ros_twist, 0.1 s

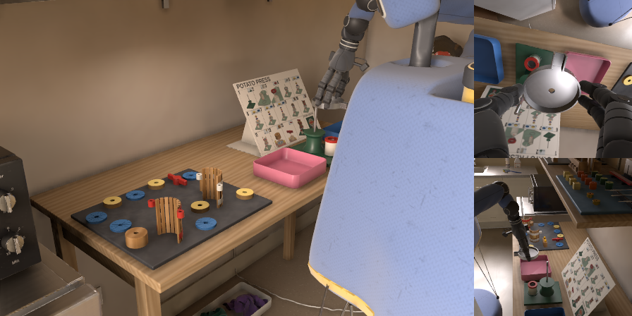R 556 -407 255, 24 7 -97, -23 97 1, 102, tips 0 -65 177, 15 57 178, -15 60 178. Base. Camera -376 844 645, 70 -61 -37, -66 -75 0

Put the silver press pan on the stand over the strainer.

twist: {linear: {x: 0.003, y: -0.113, z: 0.027}, angular: {x: 0.01, y: 0.01, z: -0.15}}
gripper: {position: 0.087}
thumb: {thumb_x: 0.000, thumb_y: 0.000, thumb_z: 0.000}
index: {index_x: 0.000, index_y: 0.000, index_z: 0.000}
middle: {middle_x: 0.000, middle_y: 0.000, middle_z: 0.000}
cmd_vel: {linear: {x: 0.000, y: 0.000}, angular: {z: 0.00}}
